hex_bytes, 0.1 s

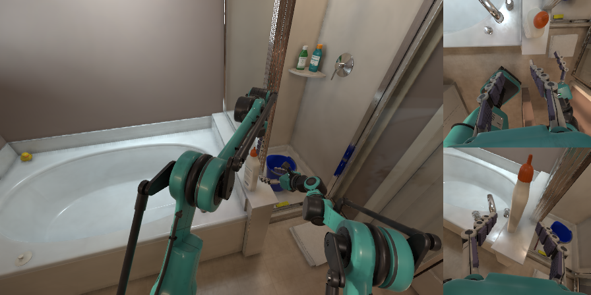R 229 725 670, -46 50 73, 85 0 53, 87. L 127 572 648, 0 100 0, 90 0 43, 60. Camera 1598, 0 64 77, 100 0 0

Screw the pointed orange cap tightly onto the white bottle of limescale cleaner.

done
